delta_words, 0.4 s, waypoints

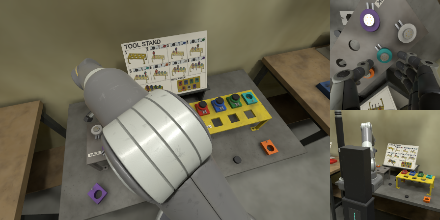R -232 621 351, 0 100 1, -82 -1 57, 61, tips 0 -44 176, 30 40 178, 0 41 178, -30 40 178. Base. Camera 839, 0 84 54, 100 0 0

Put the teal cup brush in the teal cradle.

R right 3 down 38 tipnear 1 open 5t500498500i500503500m500503500r500503500 B500500500
